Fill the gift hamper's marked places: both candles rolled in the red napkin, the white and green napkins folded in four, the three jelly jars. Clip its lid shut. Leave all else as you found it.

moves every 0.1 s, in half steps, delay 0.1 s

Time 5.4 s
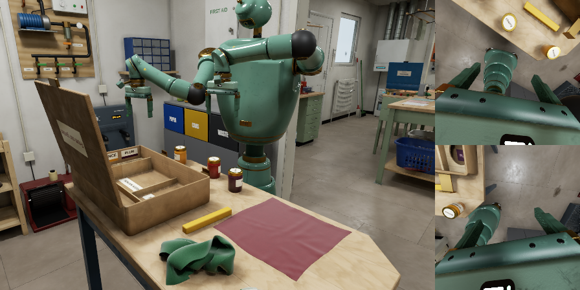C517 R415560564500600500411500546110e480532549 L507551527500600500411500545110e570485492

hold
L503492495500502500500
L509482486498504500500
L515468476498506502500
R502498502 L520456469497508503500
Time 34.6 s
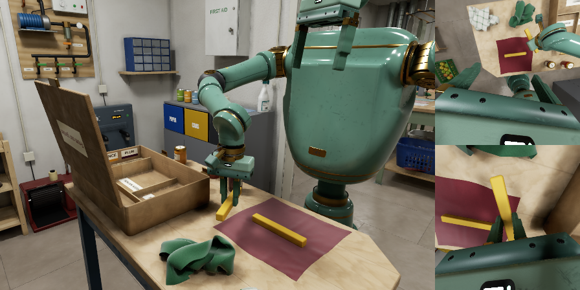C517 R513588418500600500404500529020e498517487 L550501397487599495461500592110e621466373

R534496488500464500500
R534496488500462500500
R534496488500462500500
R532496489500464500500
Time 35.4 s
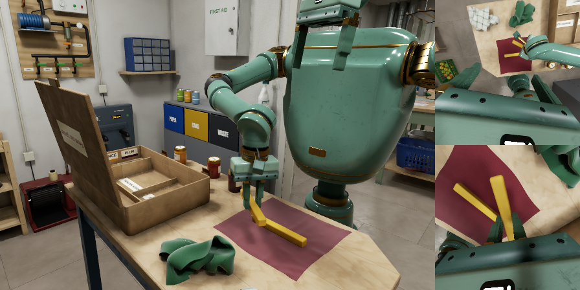C517 R526588413500600500402500478020e503519481 L550501397487599495461500592110e621466373

R532504489500464500500
R530504489498462500500
R528504490498462500500
R527508492500464500500
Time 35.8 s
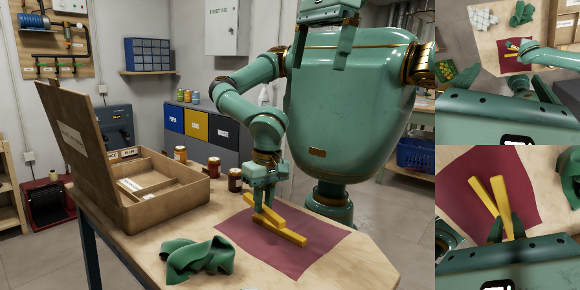C517 R532589410500600500412500452020e507521478 L550501397487599495461500592110e621466373

R527514492500466500500
R523520493500472500500
R515524495500482500500
R510530498
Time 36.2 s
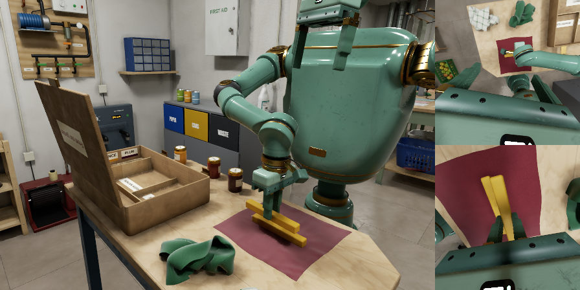C517 R537592409500600500425500434020e511524475 L550501397487599495461500592110e621466373

R504532501
R500520500
hold
hold
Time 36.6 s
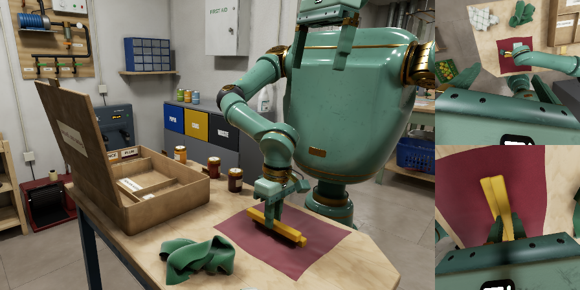C517 R538598408500600500426500433020e513528475 L550501397487599495461500592110e621466373

R500498502
R500500502
R500504500
R502510498
R502514498498500500500
R502514500
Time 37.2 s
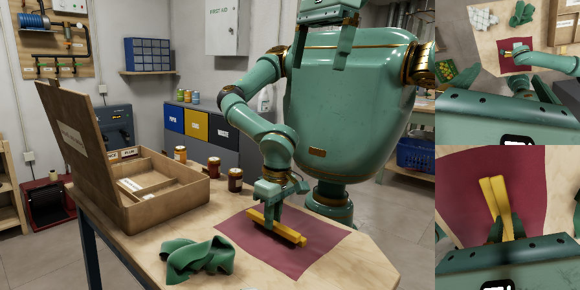C517 R538599408500600500426500433020e514528475 L550501397487599495461500592110e621466373

hold
R500502500500500500514
R500502500500500500510
hold
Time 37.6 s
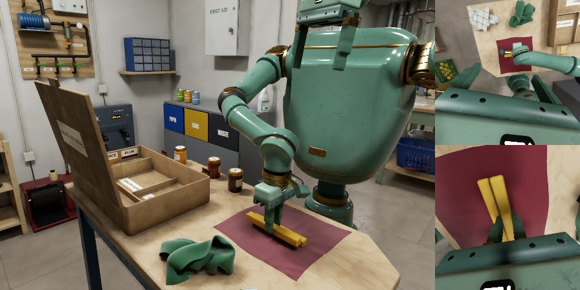C517 R538601408500600499426500433028e514529475 L550501397487599495461500592110e621466373

hold
hold
hold
R500498502
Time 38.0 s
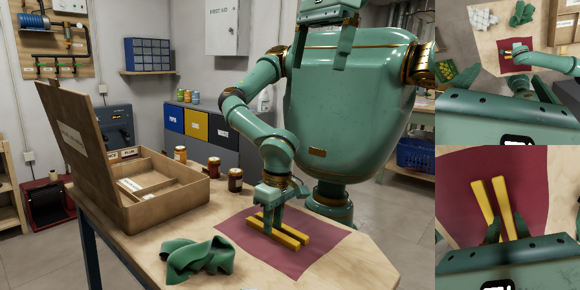C517 R538601408500600499426500433030e514530475 L550501397487599495461500592110e621466373

hold
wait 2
R500494500 L502514498500506500500
R500488500500498500505 L501530496500512498494
R500482500 L500546492499518496500
